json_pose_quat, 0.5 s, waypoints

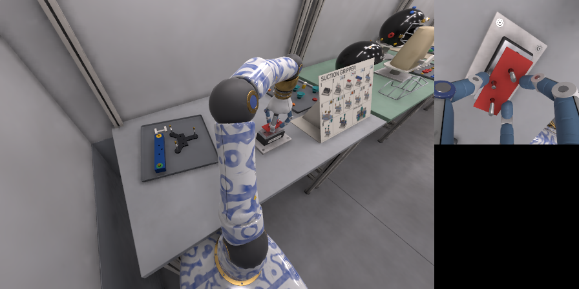R 352 -379 97, -1 -9 -100, -100 -1 1, 44, tips 0 -35 147, 24 15 145, -24 14 145. Base. Head -30 47. Camera 9 111 554, 59 -34 -73, -50 -87 0
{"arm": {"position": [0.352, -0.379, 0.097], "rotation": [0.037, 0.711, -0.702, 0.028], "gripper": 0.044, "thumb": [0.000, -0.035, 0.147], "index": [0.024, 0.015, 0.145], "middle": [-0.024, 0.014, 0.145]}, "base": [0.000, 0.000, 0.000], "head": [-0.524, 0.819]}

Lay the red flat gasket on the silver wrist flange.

{"arm": {"position": [0.352, -0.379, 0.082], "rotation": [0.038, 0.711, -0.702, 0.028], "gripper": 0.029, "thumb": [0.000, -0.025, 0.143], "index": [0.024, 0.009, 0.144], "middle": [-0.022, 0.007, 0.143]}}
